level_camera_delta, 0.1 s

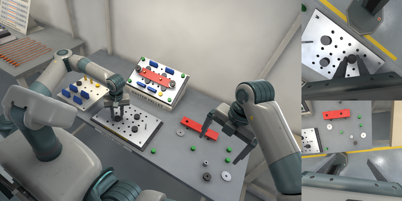R 297 555 343, 0 100 0, 70 0 -72, 128. L -113 819 660, 0 100 0, -97 0 -24, 35. Base. Camera 867, 7 71 71, 100 -9 0

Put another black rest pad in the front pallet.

R500500500 L500507500500500500465 B500500500
